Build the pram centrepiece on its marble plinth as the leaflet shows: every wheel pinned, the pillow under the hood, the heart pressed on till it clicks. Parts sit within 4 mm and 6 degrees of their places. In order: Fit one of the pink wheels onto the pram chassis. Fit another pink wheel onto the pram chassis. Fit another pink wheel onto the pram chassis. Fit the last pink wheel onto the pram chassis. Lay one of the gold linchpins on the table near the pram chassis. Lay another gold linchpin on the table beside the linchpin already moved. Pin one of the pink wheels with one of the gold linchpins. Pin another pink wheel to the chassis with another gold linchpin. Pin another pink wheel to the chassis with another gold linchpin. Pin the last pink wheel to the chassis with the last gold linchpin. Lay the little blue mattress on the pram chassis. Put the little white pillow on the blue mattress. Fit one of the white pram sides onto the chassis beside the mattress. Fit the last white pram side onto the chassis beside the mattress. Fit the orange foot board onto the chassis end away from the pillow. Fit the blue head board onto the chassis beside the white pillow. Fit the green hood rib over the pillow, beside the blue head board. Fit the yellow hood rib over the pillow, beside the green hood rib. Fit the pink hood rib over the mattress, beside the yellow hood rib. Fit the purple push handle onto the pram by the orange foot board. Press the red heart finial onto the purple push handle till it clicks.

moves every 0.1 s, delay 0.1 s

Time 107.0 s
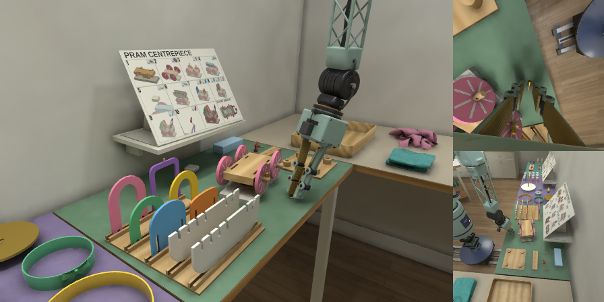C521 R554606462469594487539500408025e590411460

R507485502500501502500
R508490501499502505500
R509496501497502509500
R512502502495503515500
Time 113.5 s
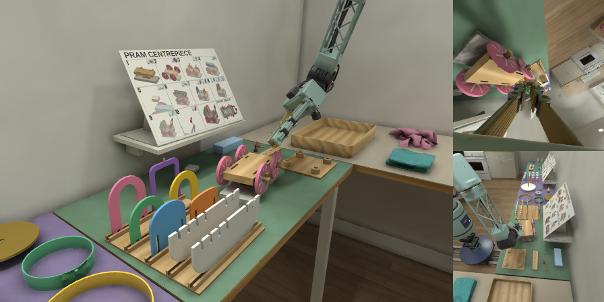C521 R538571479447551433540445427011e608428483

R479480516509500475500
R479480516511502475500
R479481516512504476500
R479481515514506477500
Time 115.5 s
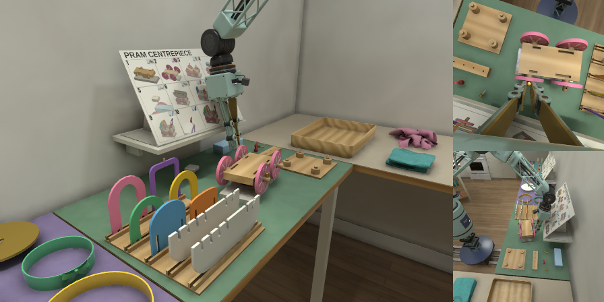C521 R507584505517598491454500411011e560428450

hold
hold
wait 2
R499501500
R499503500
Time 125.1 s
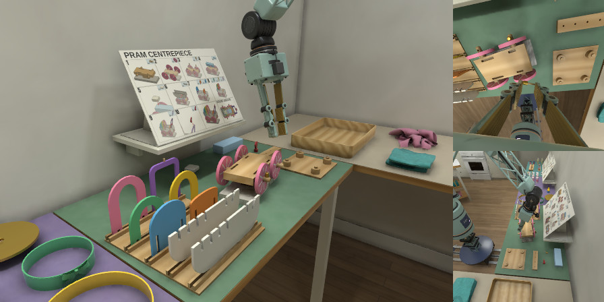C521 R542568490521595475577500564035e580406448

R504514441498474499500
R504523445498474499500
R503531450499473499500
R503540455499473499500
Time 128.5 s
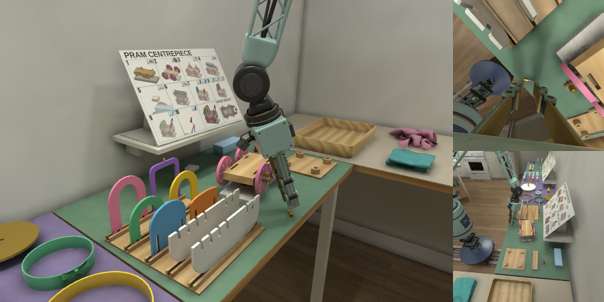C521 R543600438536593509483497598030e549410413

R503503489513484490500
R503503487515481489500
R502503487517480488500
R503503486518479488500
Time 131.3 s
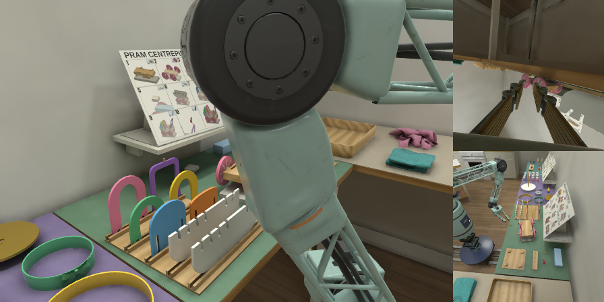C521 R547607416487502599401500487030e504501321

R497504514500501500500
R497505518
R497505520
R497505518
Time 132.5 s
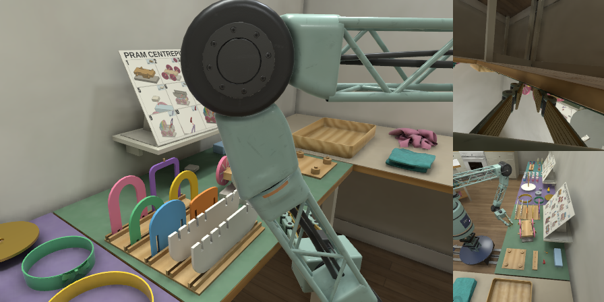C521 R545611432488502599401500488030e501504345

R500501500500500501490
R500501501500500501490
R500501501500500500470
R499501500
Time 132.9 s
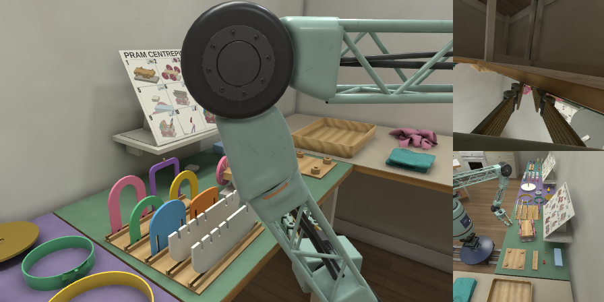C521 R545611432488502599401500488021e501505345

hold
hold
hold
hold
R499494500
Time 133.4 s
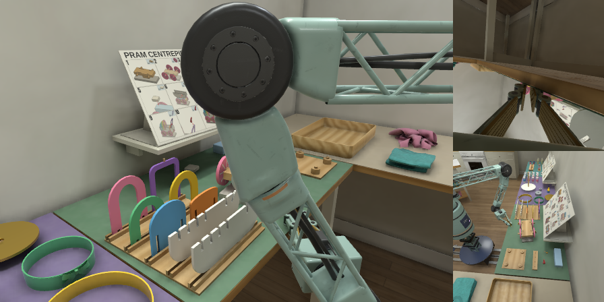C521 R545611432488501599401500488011e501505345

R499487500499501502500
R500480500499503506500
R500477501499506511500
R500472503499509517500
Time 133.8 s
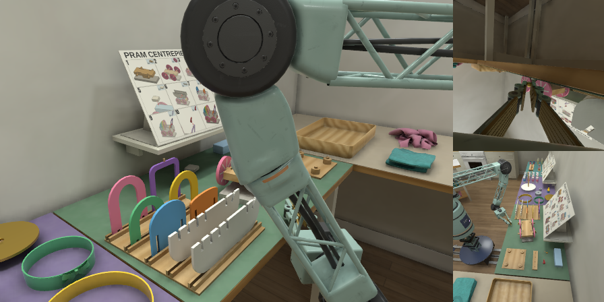C521 R545605432489502599401494490011e501499345

R500468503499511521500
R499467503500513524500
R499468504500513525500
R497472505500513525500
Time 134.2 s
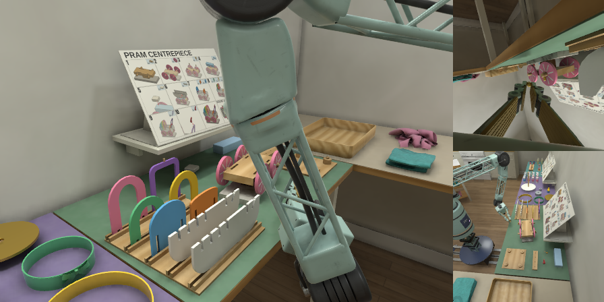C521 R545592433505503600407463505011e503480347

R495476506500513525500
R493480506500513525500
R493484507500513525500
R492487508500513525500
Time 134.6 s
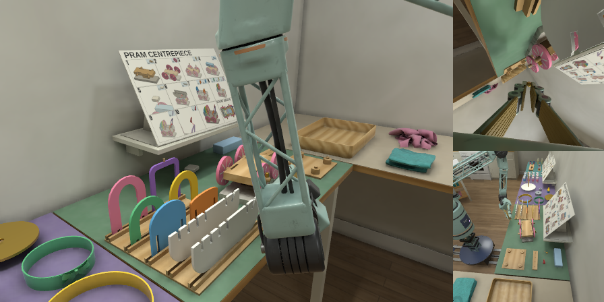C521 R543582436522508597430432522011e508460353

R491490508501513524500
R490492509501514524500
R489493509501514524500
R488495510501514524500
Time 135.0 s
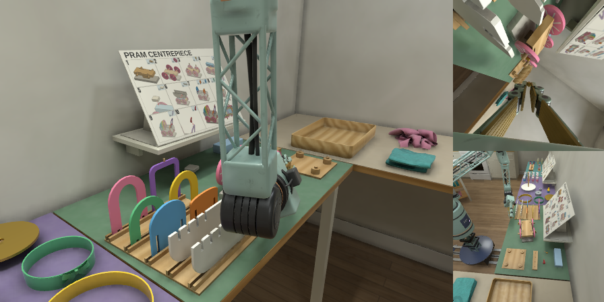C521 R539578439538517591464412531011e513447361

R488497510501514524500
R487497510501514524500
R487497510501514524500
R487497510501515523500
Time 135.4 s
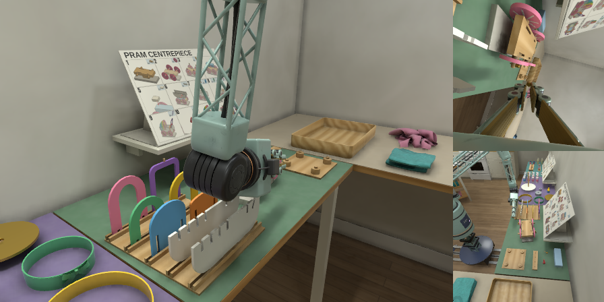C521 R534577443548528583499405532011e518438370

R487497511502516523500
R486497511502516523500
R486497511502516523500
R486497511502517522500
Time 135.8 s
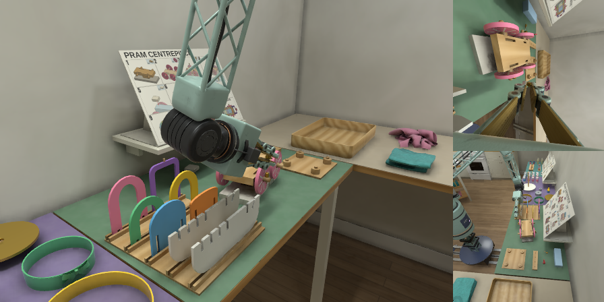C521 R528575448555544571542412522011e524430379

R486497511502517522500
R486498511503518522500
R486497511503518521500
R485497511502519521500
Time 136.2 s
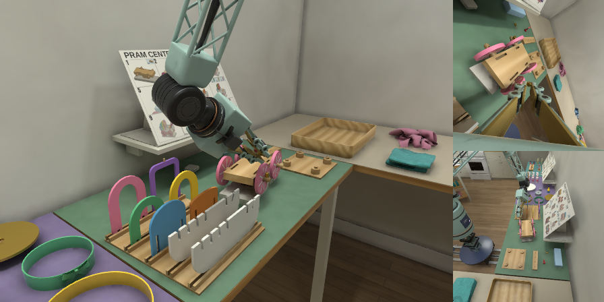C521 R522574452556558559571429503011e530423387

R485497511502519521500
R485497512502520520500
R485497512503520520500
R485497511502521519500
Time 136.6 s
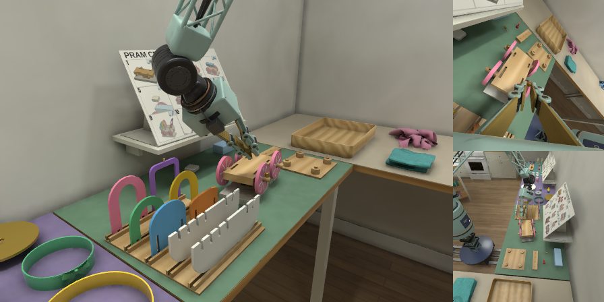C521 R515573457553572546585452476011e536417396

R485497511502521519500
R484497512502521518500
R484497512502522518500
R484497512502522518500
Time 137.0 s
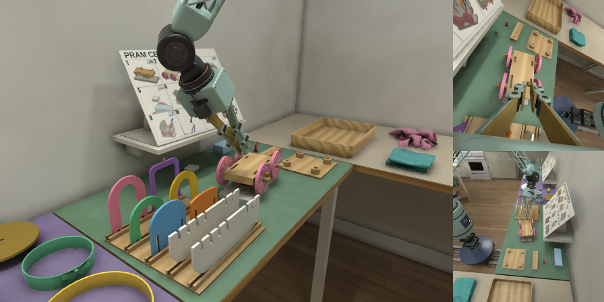C521 R509572462545583534582476448011e542413403

R485496512502522517500
R484497512501523517500
R484497512501524516500
R483497513500524516500
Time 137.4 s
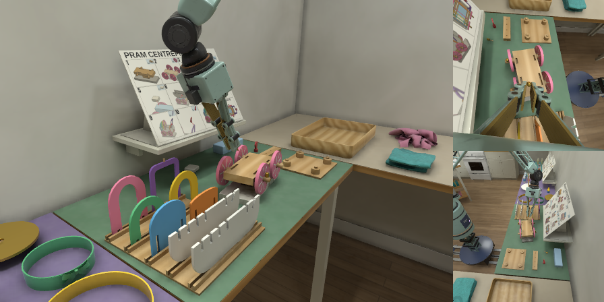C521 R502570467534591523562496422011e547410410

R484497512500523516500
R485498512500524515500
R486500511500525514500
R489504510499525513500
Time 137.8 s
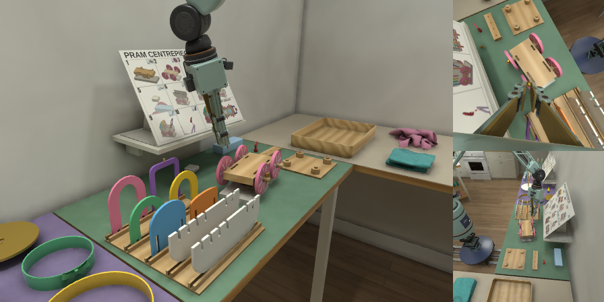C521 R495569473522597514530507405011e553408416

R493507508498525512500
R497511506497525510500
R500514504496525509500
R501515503496523507500
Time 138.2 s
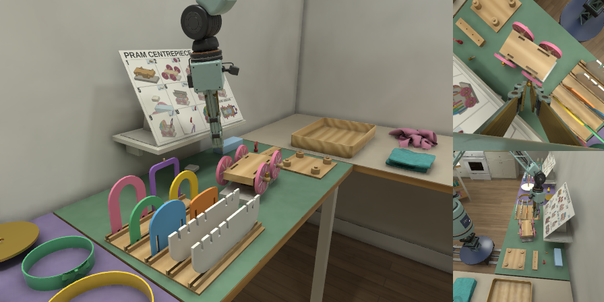C521 R492572476511599506492507401011e556408423

R502515503497520506500
R501516501497516505500
R501517501498512504500
R501515501499506502500
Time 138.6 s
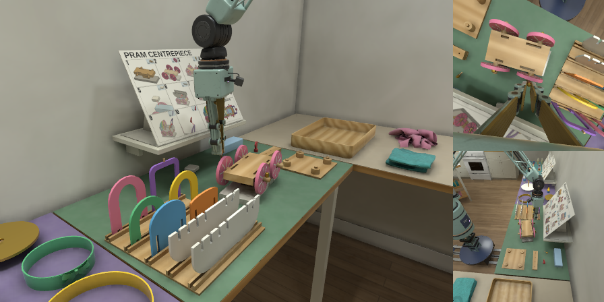C521 R493579477504600500464501407011e558411428

R501512500500502501500
R500507500
R500503500500500500500
hold
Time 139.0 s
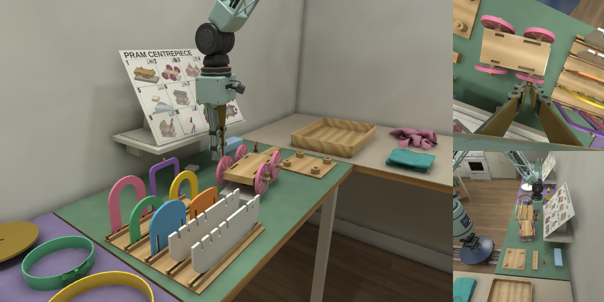C521 R493583477502600499461500408011e557413430

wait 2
R500501499
R500502499
R500503499
R500504500
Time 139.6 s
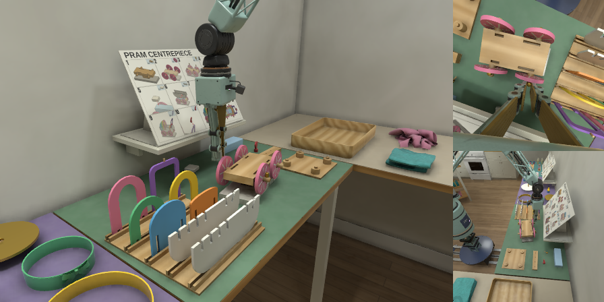C521 R493583477502600499461500408011e557413430

R500506500
R500506500
R500506500
R500505500
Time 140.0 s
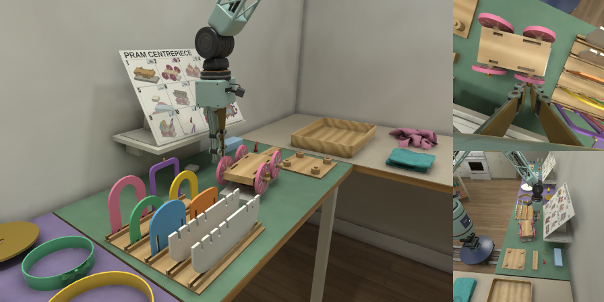C521 R493586477502600499461500408011e556415431

R500505500
R500505500
R500506500
R500506500
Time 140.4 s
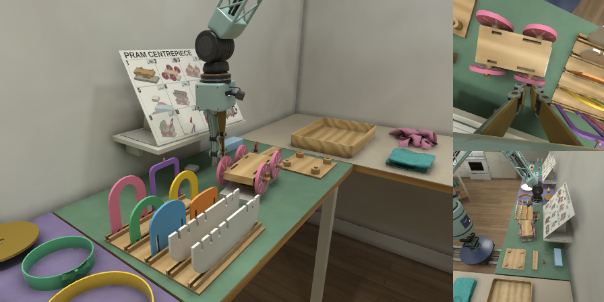C521 R493588477502600499461500408011e555416432

R500505500
hold
hold
hold
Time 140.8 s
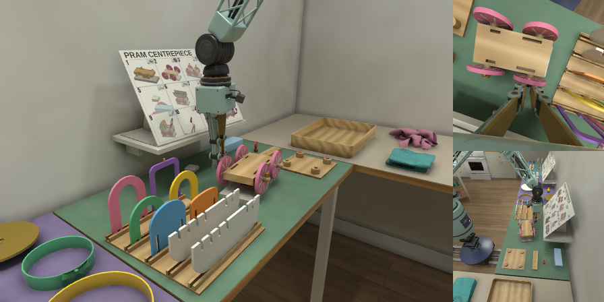C521 R493590477502600499461500408011e555417432

R500500500500500500514
R500500500500500500510
hold
hold
hold
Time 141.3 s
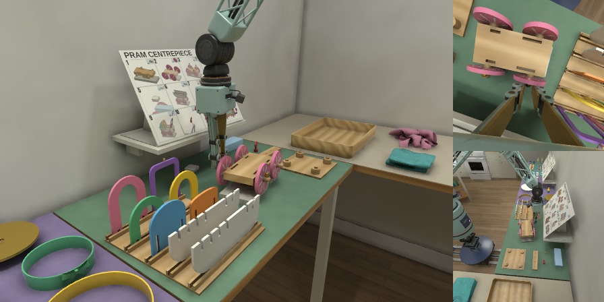C521 R493590477502600499461500408021e555417432

hold
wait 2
R500495500
R500489500
R500483500500499500500
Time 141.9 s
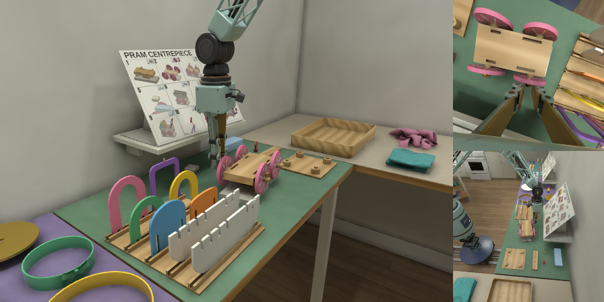C521 R493588477502600499461500408021e555417432

R499481501
R499481502500498501500
R500480503500497501531
R501473505499496502500
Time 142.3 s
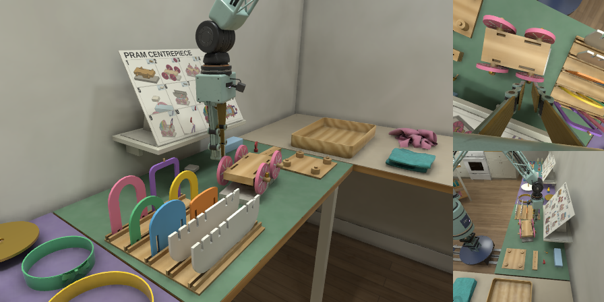C521 R493581477501600499463500407021e558412430

R501466507499494502500
R505467512499493503500
R509474517500494503500
R517485525499494502500
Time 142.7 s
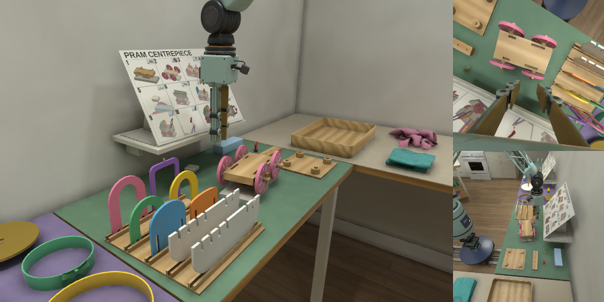C521 R494568481497600499471498404052e565404429

R522495532499494502500
R528507542499494502500
R533512547500494503500
R536514550500494503500
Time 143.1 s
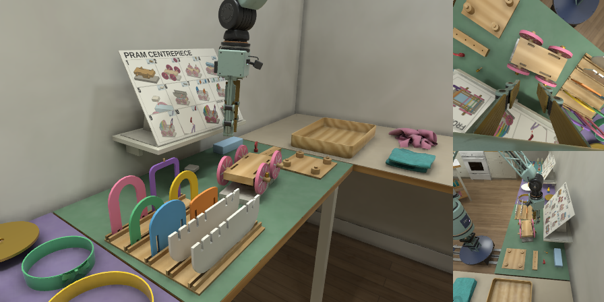C521 R504567496494600497480496402052e572403436

R537514551500494503500
R536515552501493503500
R534517552501492503500
R528518552501489505500
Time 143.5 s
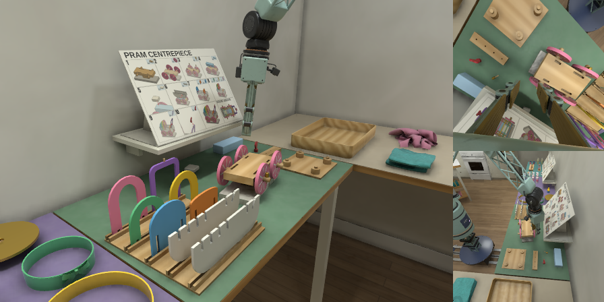C521 R520573517490599496491495401052e582408451

R520522551501486506500
R508525547501484507500
R497526541501482509500
R487527535501480510500
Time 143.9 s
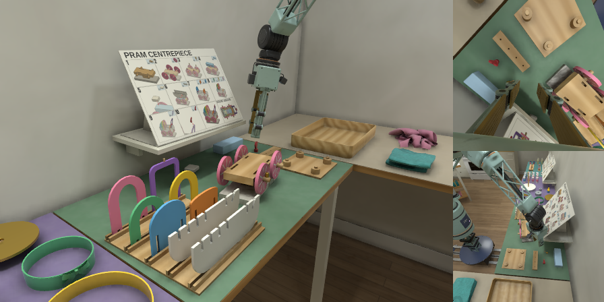C521 R527582538482598492513494401052e589420467

R481526530501479510500
R480523524501482509500
R482520518501486508500
R485518512502490507500
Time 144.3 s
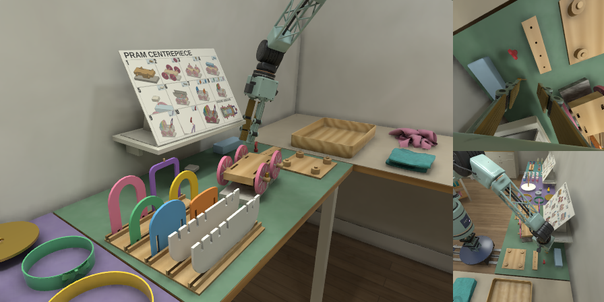C521 R520592550475595484541496409052e590439480

R487519507502493506500
R491516502
R494511500501499502500
R497505499
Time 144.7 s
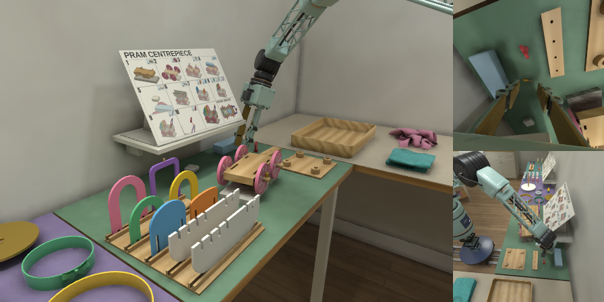C521 R516599553471594482549499413052e588449485

hold
R500500499
hold
hold
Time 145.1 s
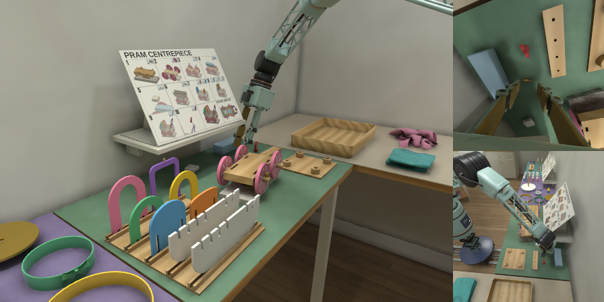C521 R516600552470594483550500413052e588450485

hold
R499501500500499500500
R499504500500498500500
R498508499500496500500
R497511498500494500500
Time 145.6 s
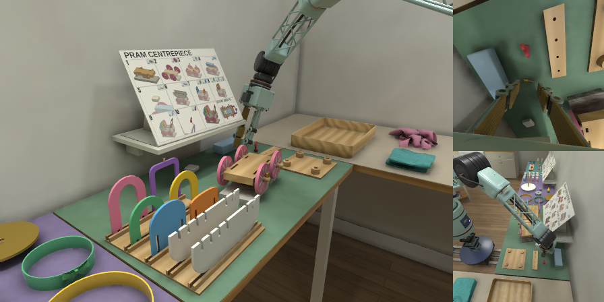C521 R515601552471594483551500414052e588450485

R496513498
R496514497500498500500
R497511497
R497507498
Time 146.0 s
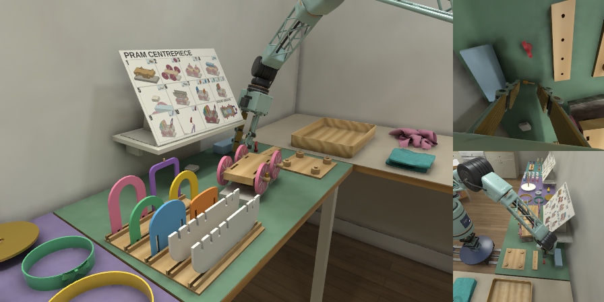C521 R514606551472594481556500417052e586456486

hold
hold
hold
R500500500500500500474
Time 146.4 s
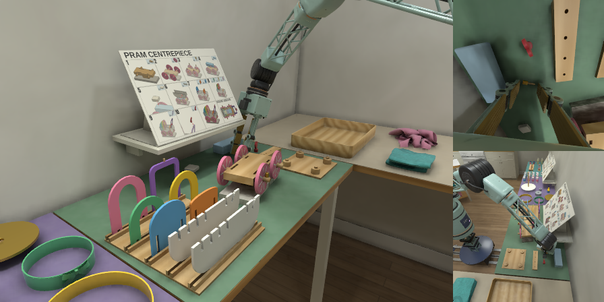C521 R513608551472594481556500417052e585456486

hold
hold
hold
hold
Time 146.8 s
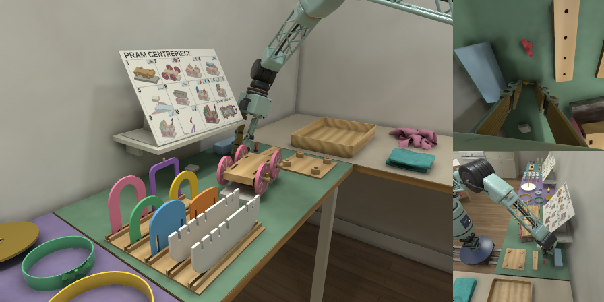C521 R513608551472594481556500417036e585456486

hold
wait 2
R500494500
R502488500
R509480498500498500500
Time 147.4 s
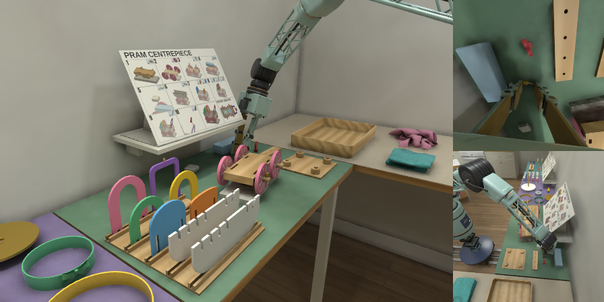C521 R513606551471594481556500417035e585456486

R517477495500496500500
R528470492499494500500
R535464489499492499500
R534465482498489499500
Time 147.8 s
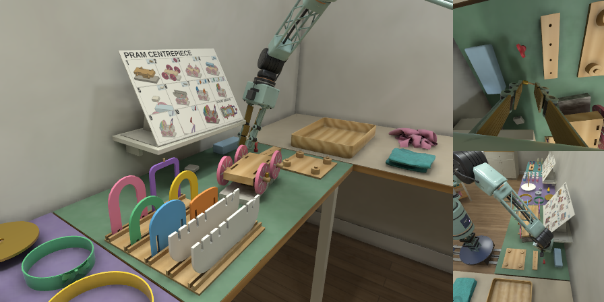C521 R522596548472594481561502420035e590445484

R528470474498485498500
R519479466498481498500
R512484459498477498500
R509488453498474498500
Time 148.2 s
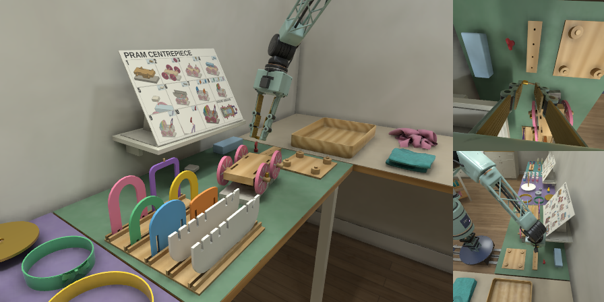C521 R532584537476594476577503436035e596430479

R508488449498473497500
R509486448498472498500
R508486448498472498500
R509487448498472498500
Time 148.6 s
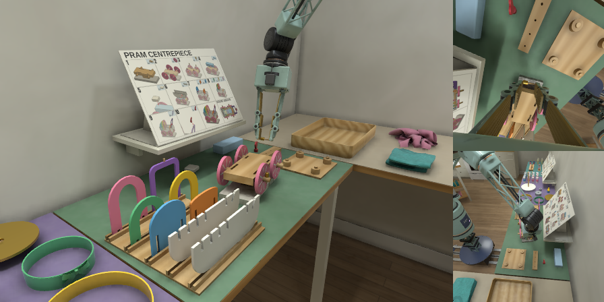C521 R536579516488594469595502470035e592420469

R509487448498472498500
R509487449498472498500
R508487448498472498500
R507489449498472498500
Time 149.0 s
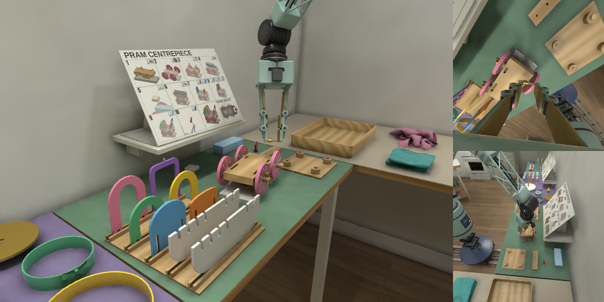C521 R539573494501595467600502509035e588409458

R507492451499472498500
R506496452499472498500
R504501453499472498500
R502506455499473498500
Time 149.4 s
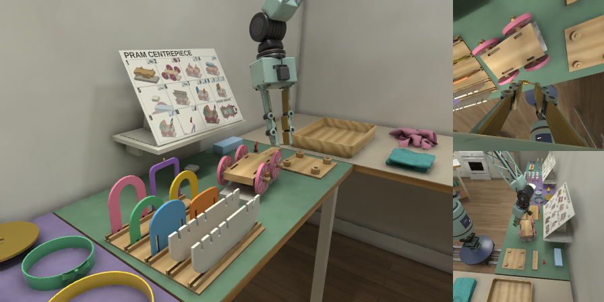C521 R542570473515595471588501548035e582401444

R500511458499473498500
R499516459499473499500
R498521461499473499500
R497526463499473499500
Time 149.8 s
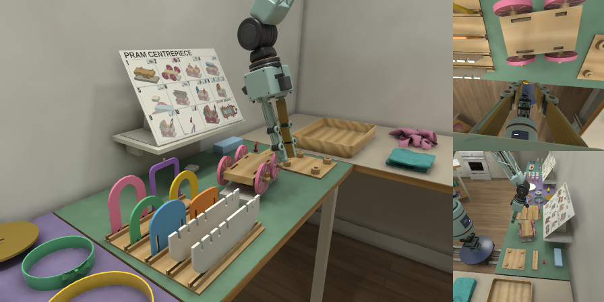C521 R542576456526594479562500578035e573399432

R495529465500473500500
R493534466500474500500
R493535467500474501500
R493534469500475501500
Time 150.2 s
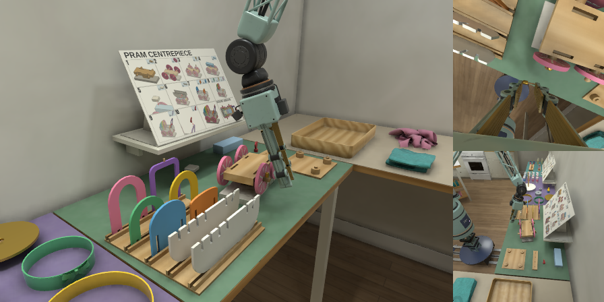C521 R539589441534594491527500596035e559404421

R494531471500477501500
R494526476500481501500
R496521481500485501500
R497514488500490502500
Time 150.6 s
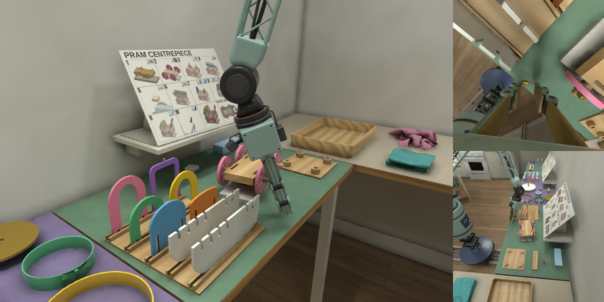C521 R537602430536593502495500600035e546412411

R499511492499494502500
R500509496499497501500
R499508499
R499505500
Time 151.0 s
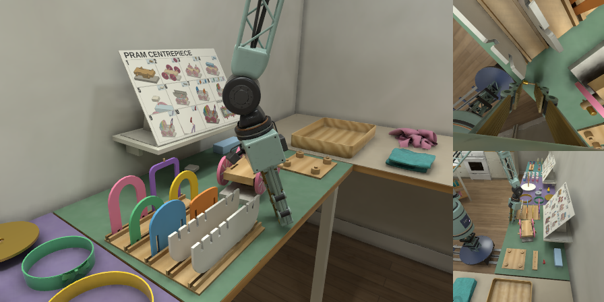C521 R536607427534594504487500599035e542415408

hold
hold
hold
R500500500500500500515
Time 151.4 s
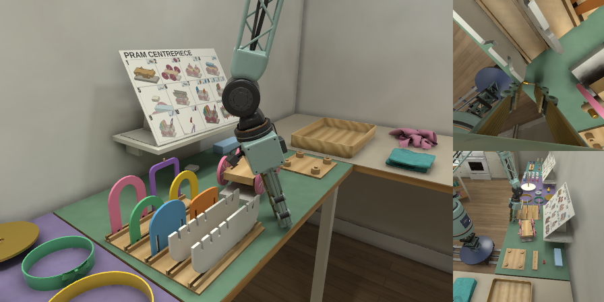C521 R536607427534594504487500599035e542416408

R500500500500500500513
hold
hold
hold
hold
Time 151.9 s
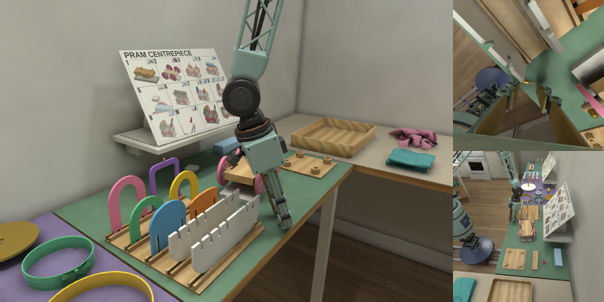C521 R536607427534594504487500599048e542416408

hold
hold
hold
R498493500
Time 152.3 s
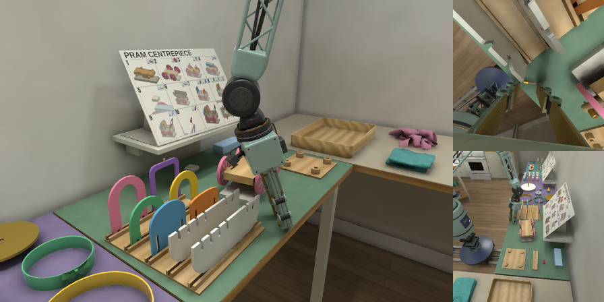C521 R536607427534594504487500599048e542416408

R496487500500500500482
R494482499501499499500
R495484498502498498500
R498489497503496497500
